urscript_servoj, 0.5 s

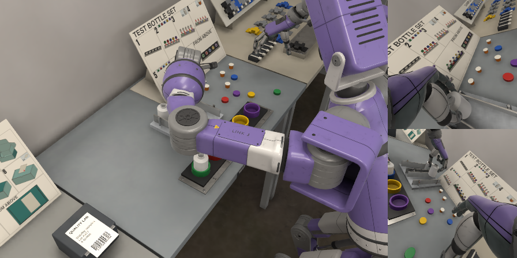R joints 88 91 -49 116 98 -62 -5, 449 -344 162, 0 0 -100, 87 50 0, 96, tips 15 -12 123, 24 105 124, 6 106 125, -10 40 66. L joints 117 21 -87 80 -105 57 -158, 617 -30 108, 0 0 -100, -76 65 0, 36, tips 15 -20 124, 24 -71 125, 6 -72 125, -10 -41 62. Torso joints 400. Base. Camera -17 792 922, 42 -58 -70, -81 -58 -1
servoj([1.5401, 1.5841, -0.8596, 2.0216, 1.7033, -1.0873, -0.0851]) # right
rq_move(0) # right
set_thumb([0.015, -0.012, 0.123]) # right
set_index([0.024, 0.105, 0.124]) # right
set_middle([0.006, 0.106, 0.125]) # right
set_ring([-0.010, 0.040, 0.066]) # right
servoj([2.0434, 0.3738, -1.5225, 1.4027, -1.8360, 0.9980, -2.7537]) # left
rq_move(160) # left
set_thumb([0.015, -0.020, 0.124]) # left
set_index([0.024, -0.071, 0.125]) # left
set_middle([0.006, -0.072, 0.125]) # left
set_ring([-0.010, -0.041, 0.062]) # left
set_torso([0.400])
set_base([0.000, 0.000, 0.0000])

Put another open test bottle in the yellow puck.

servoj([1.5388, 1.5840, -0.8608, 2.0211, 1.7026, -1.0859, -0.0857]) # right
set_middle([0.005, 0.106, 0.125]) # right
servoj([2.1367, 0.4489, -1.5330, 1.8095, -1.9200, 1.1242, -2.3968]) # left
rq_move(200) # left
set_thumb([0.016, -0.040, 0.120]) # left
set_index([0.023, -0.061, 0.123]) # left
set_middle([0.006, -0.062, 0.122]) # left
set_ring([-0.010, -0.042, 0.057]) # left
set_base([0.000, 0.000, 0.0002])
